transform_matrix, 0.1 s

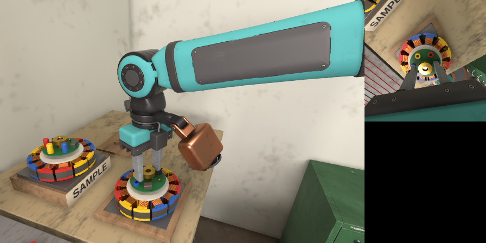R 489 66 97, 0 0 -100, -10 -99 0, 43. Base. Camera 215 364 408, 49 -77 -42, -83 -56 6
matrix: 0.995 -0.103 -0.002 0.489 -0.103 -0.995 -0.004 0.066 -0.002 0.004 -1.000 0.097; gripper: 0.043
base: 0.000 0.000 0.000

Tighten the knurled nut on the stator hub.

matrix: 0.995 -0.104 -0.002 0.489 -0.104 -0.995 -0.005 0.066 -0.002 0.005 -1.000 0.096; gripper: 0.003
